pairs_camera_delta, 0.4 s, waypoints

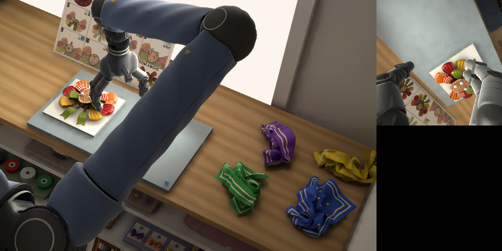R -206 -87 1849, -6 68 73, -93 24 -29, 120, tips 0 -72 177, 15 70 178, -15 71 178. Camera 1416, 8 -68 -73

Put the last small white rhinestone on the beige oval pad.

position x=-16 y=-23 z=+21 rotation rx=+0.5 ry=-0.3 rz=-0.4 grip=-1 thumb thumb_x=+0 thumb_y=+0 thumb_z=+0 index index_x=+0 index_y=+0 index_z=+0 middle middle_x=+0 middle_y=+0 middle_z=+0
